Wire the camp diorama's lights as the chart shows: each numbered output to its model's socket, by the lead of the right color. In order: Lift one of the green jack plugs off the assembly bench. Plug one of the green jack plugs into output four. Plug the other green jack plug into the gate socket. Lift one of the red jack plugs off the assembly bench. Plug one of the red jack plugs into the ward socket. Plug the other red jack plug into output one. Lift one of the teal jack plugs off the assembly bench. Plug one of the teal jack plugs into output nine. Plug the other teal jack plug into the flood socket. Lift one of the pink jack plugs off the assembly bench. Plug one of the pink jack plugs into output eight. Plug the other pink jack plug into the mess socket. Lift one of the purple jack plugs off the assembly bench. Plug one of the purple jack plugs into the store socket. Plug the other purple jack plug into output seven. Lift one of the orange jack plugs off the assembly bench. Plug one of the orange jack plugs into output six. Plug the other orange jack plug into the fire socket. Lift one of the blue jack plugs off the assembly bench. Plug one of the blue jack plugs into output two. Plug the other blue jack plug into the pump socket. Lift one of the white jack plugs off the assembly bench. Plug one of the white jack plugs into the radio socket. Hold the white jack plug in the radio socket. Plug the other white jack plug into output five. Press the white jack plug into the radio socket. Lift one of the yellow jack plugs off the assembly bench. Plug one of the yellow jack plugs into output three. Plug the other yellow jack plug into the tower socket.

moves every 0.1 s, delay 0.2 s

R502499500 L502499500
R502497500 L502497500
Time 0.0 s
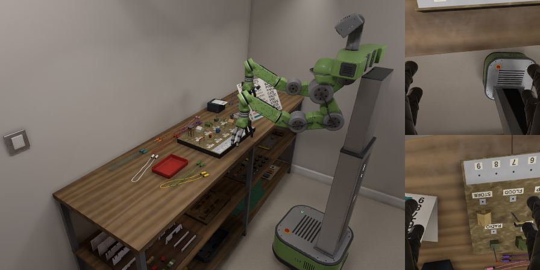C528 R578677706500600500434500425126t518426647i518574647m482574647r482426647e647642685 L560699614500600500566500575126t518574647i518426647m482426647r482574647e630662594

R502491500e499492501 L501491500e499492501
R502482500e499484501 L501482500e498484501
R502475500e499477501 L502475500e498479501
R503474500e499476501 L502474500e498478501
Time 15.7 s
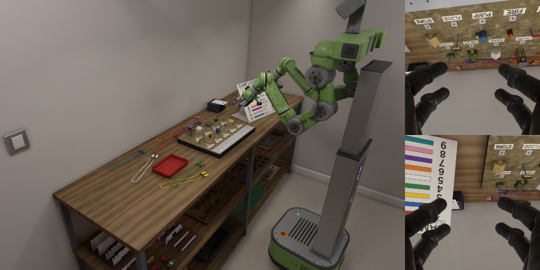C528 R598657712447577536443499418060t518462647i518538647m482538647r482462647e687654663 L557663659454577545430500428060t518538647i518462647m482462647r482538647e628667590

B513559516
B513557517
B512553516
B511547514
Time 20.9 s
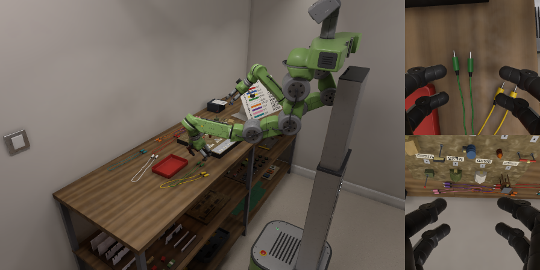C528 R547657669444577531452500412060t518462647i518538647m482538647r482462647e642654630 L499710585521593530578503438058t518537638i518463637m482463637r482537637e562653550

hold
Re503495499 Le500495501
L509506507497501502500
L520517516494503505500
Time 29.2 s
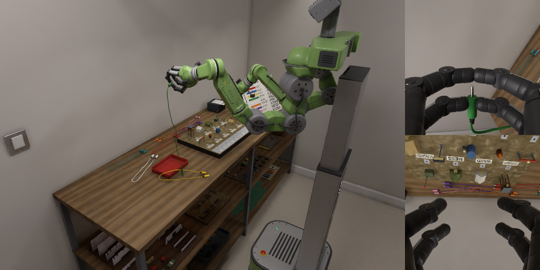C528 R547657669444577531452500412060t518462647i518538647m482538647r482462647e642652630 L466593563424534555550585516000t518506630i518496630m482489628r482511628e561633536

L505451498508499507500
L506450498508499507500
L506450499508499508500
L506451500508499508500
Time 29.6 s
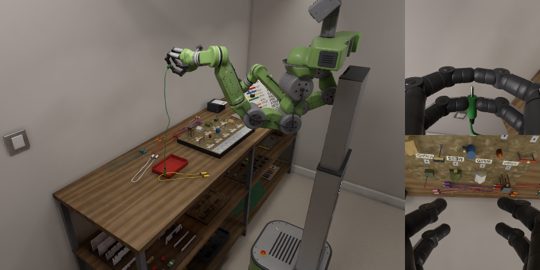C528 R547657669444577531452500412060t518462647i518538647m482538647r482462647e642652630 L467574563420522556542587527000t518506630i518496630m482489628r482511628e557625534

L507450499507499508500
L508450498507499508500
L510451497507499509500
L510455497506499509500
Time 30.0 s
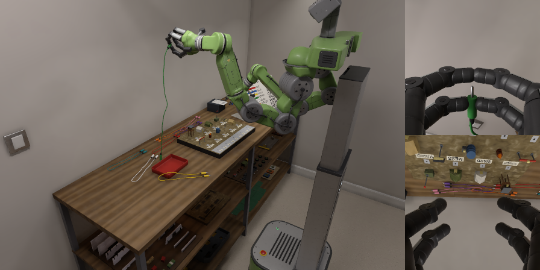C528 R547657669444577531452500412060t518462647i518538647m482538647r482462647e642652630 L468550562418505557531587538000t518506630i518496630m482489628r482511628e553616533

L507472499
hold
L502498501
Le490506498
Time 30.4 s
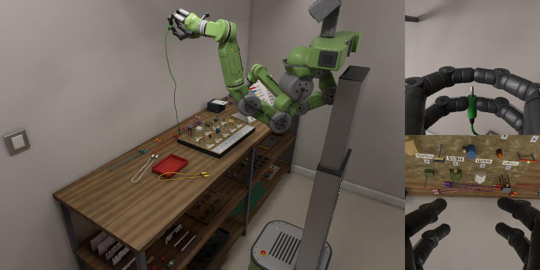C528 R547657669444577531452500412060t518462647i518538647m482538647r482462647e642652630 L471532561418492556522587545000t518506630i518496630m482489628r482511628e550609532

Le490506498
hold
hold
hold
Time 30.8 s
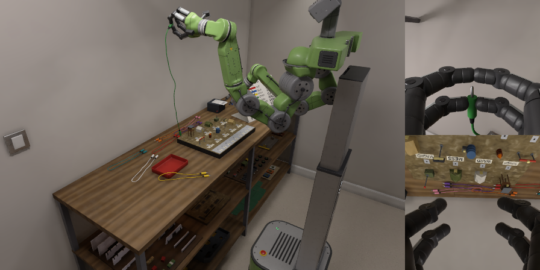C528 R547657669444577531452500412060t518462647i518538647m482538647r482462647e642652630 L471532561418492556522587545000t518506630i518496630m482489628r482511628e548610531

hold
L503499501
L504498501
hold
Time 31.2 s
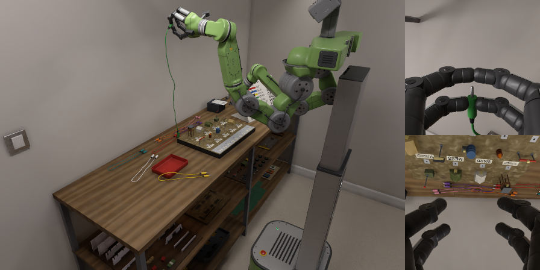C528 R547657669444577531452500412060t518462647i518538647m482538647r482462647e642652630 L471532561418492556522587545000t518506630i518496630m482489628r482511628e548610531

hold
hold
hold
hold
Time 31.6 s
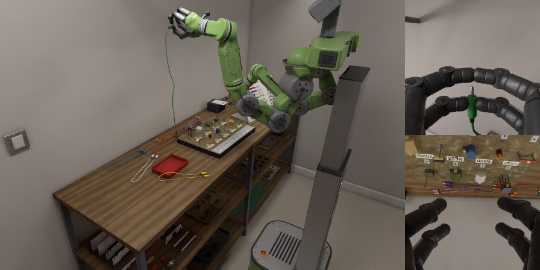C528 R547657669444577531452500412060t518462647i518538647m482538647r482462647e642652630 L472532561417492556522587545000t518506630i518496630m482489628r482511628e548610531

hold
hold
hold
hold
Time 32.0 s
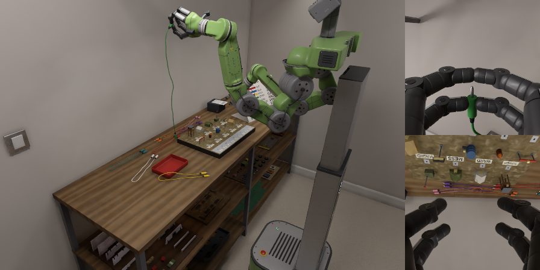C528 R547657669444577531452500412060t518462647i518538647m482538647r482462647e642652630 L472532561417492556522587545000t518506630i518496630m482489628r482511628e548610531

R496507487499498499500 L511504519500505502500
R491514474498496497500 L521508537500510503500
R490517469498494497500 L525510543500512503500
R491515469499494497500 L526510543500513502500
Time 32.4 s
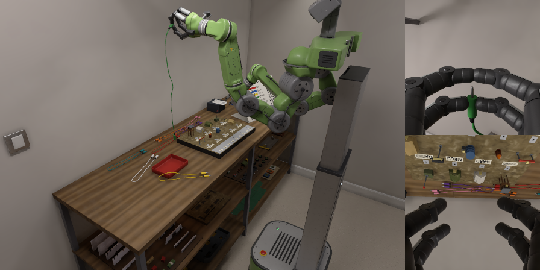C528 R546658667444577530453500412060t518462647i518538647m482538647r482462647e642652629 L473533564419491558522587545000t518506630i518496630m482489628r482511628e549611533

R491514468499494497500 L527510542500513502500
R492513469498495497500e497499498 L528509542500513501500e502512516
R496508481 L528508542499513500500
L529508541499513500500
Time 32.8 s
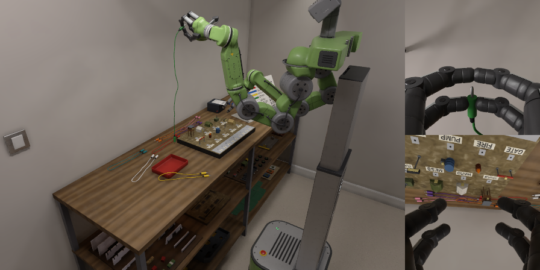C528 R541665653446581524460501408060t518462647i518538647m482538647r482462647e641653627 L483537583431488571527587541000t518506630i518496630m482489628r482511628e552618540

R501499500500499500500 L530508541500513499500
L530509542500513499500
L530509541500513499500
L531509540499513498500
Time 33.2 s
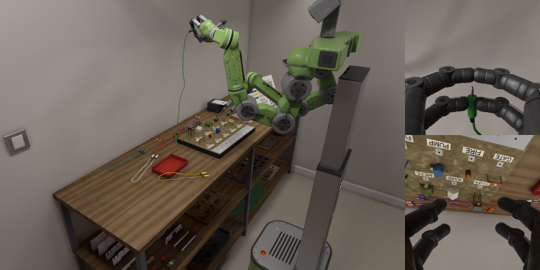C528 R540667648447582522462500407060t518462647i518538647m482538647r482462647e641652626 L495541601445488583534587535000t518506630i518496630m482489628r482511628e553622547

L531508540499514498500
L530510539499514499500
L529511538499513499500
L530511538499513499500
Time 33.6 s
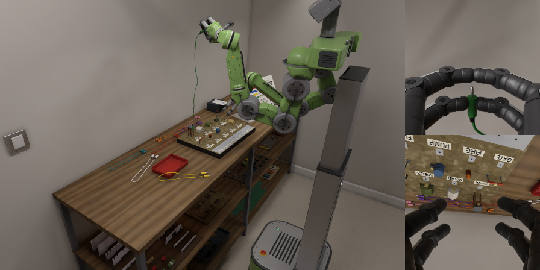C528 R540667648447582522463500407060t518462647i518538647m482538647r482462647e641652626 L508545620462490592542587527000t518506630i518496630m482489628r482511628e557624555

L531512537499514499500
L531513537499514499500
L530513537500514499500
L530513537500514500500
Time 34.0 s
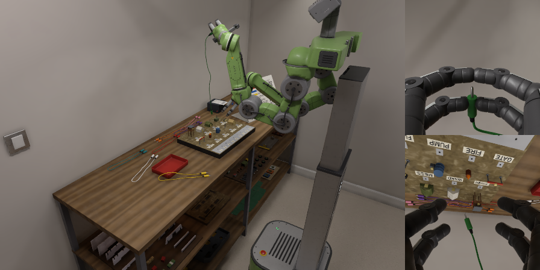C528 R540667648447582522463500407060t518462647i518538647m482538647r482462647e641652626 L521551636480491598548586518000t518506630i518496630m482489628r482511628e560627563

L530515536500513501500
L529514533501512501500
L519510520500508501500
L508503506
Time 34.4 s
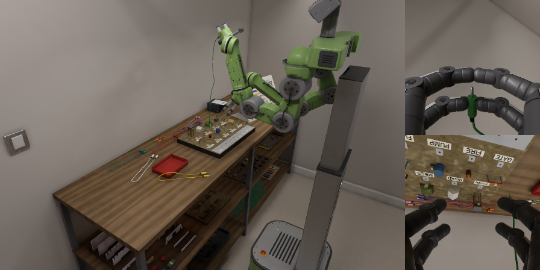C528 R540667648447582522463500407060t518462647i518538647m482538647r482462647e641652626 L534557653499491600551586508000t518506630i518496630m482489628r482511628e564630570

hold
hold
hold
hold
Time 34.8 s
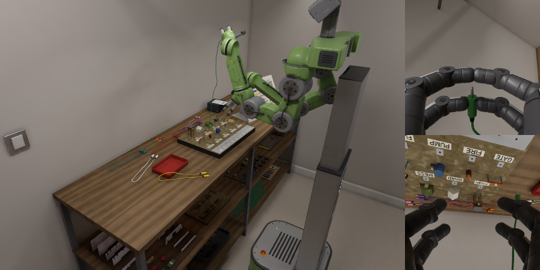C528 R540667648447582522463500407060t518462647i518538647m482538647r482462647e641652626 L539560658506491599550586504000t518506630i518496630m482489628r482511628e565631572

L500500500
L500500499
hold
hold
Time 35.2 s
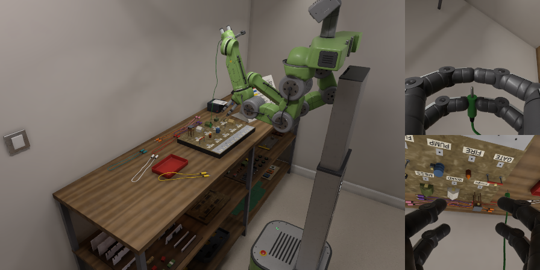C528 R540667648447582522463500407060t518462647i518538647m482538647r482462647e641652626 L538560658506491599550586504000t518506630i518496630m482489628r482511628e565631572

L501499499
hold
hold
hold
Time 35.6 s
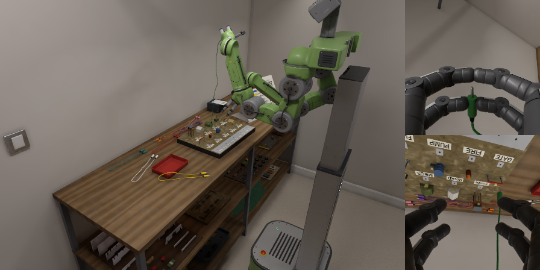C528 R540667648447582522463500407060t518462647i518538647m482538647r482462647e641652626 L538560658506491599550586504000t518506630i518496630m482489628r482511628e565631572

hold
hold
hold
hold
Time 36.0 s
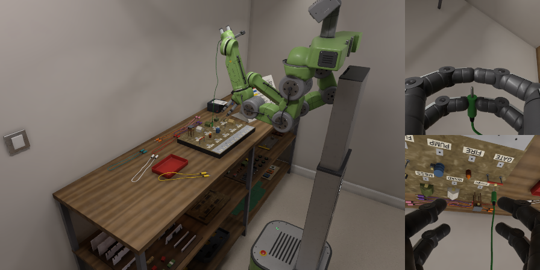C528 R540667648447582522463500407060t518462647i518538647m482538647r482462647e641652626 L538560658506491599550586504000t518506630i518496630m482489628r482511628e565631572

hold
hold
hold
hold
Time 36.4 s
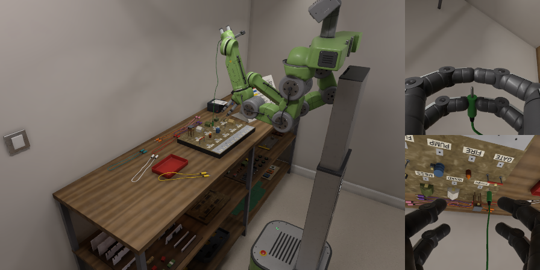C528 R540667648447582522463500407060t518462647i518538647m482538647r482462647e641652626 L538560658506491599550586504000t518506630i518496630m482489628r482511628e565631572

hold
hold
hold
hold
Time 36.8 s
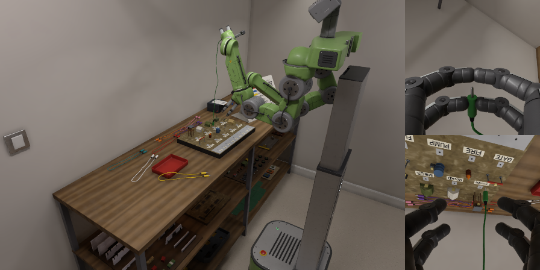C528 R540667648447582522463500407060t518462647i518538647m482538647r482462647e641652626 L538560658506491599550586504000t518506630i518496630m482489628r482511628e565631572

hold
hold
hold
hold
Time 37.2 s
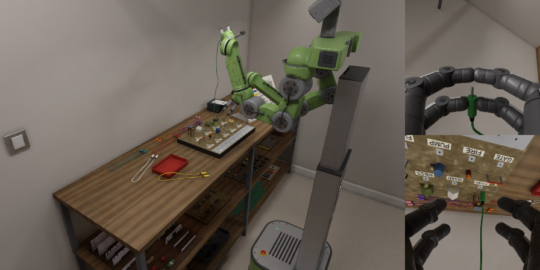C528 R540667648447582522463500407060t518462647i518538647m482538647r482462647e641652626 L538560658506491599550586504000t518506630i518496630m482489628r482511628e565631572

hold
hold
hold
hold
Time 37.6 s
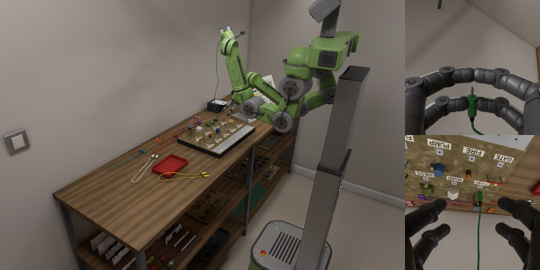C528 R540667648447582522463500407060t518462647i518538647m482538647r482462647e641652626 L538560658506491599550586504000t518506630i518496630m482489628r482511628e565631572

hold
hold
hold
hold
